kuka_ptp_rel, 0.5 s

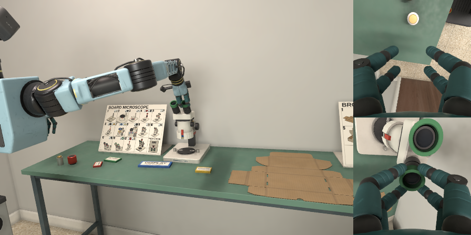R joints 117 66 -115 74 96 -57 -9, 633 -474 1082, 59 0 -81, 78 27 57, 14, tips 19 -15 130, 19 16 130, -19 15 130, -19 -15 130. L joints 91 62 -93 112 90 -88 59, 443 252 961, 0 0 -100, -99 -17 0, 40, tips 18 28 131, 19 -28 131, -19 -28 131, -19 28 131. Torso joints 702. Base. Camera -525 -865 1262, 92 35 -20, 34 -94 -7

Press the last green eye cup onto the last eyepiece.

R: PTP_REL {A1 -0.30, A2 -0.22, A3 0.10, A4 -0.49, A5 0.20, A6 0.14, A7 -0.30}
R: GRIP(33.9)
R: SET_thumb({thumb_x 0.6, thumb_y -26.7, thumb_z 5.1})
R: SET_index({index_x -3.0, index_y 36.3, index_z 11.3})
R: SET_middle({middle_x -3.0, middle_y 36.1, middle_z 11.2})
R: SET_ring({ring_x -2.0, ring_y -36.9, ring_z 12.2})
L: PTP_REL {A1 0.00, A2 -0.05, A3 0.00, A4 -0.06, A5 0.01, A6 -0.01, A7 -0.01}
L: GRIP(40.3)
